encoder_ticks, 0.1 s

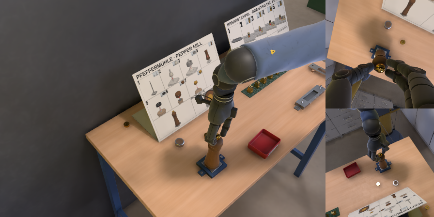R joints 144 36 -131 120 -66 35 -125, 642 -216 185, -1 1 -100, 34 -94 -1, 30, tips 0 -27 176, 15 26 178, -15 25 178. Torso joints 531. Base. Camera 237 337 1034, 53 -43 -73, -63 -77 -1
3690,2457,560,3408,1302,2441,631,30,0,-27,176,15,26,178,-15,25,178,531,0,0,2048

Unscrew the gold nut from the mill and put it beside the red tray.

3671,2468,589,3408,1276,2429,907,33,0,-28,176,15,26,178,-15,27,178,531,0,0,2048
